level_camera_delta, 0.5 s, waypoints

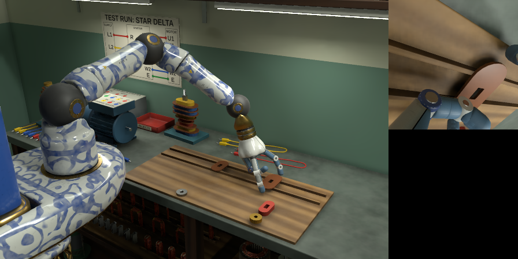R 196 679 1155, 29 93 -22, 75 -36 -55, 100, tips 0 28 101, 63 36 146, -64 37 146. Base. Camera 693, -1 39 92, 100 3 0

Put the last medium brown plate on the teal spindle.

R500500500500500500470t500499497i485492501m516491501 B500500500
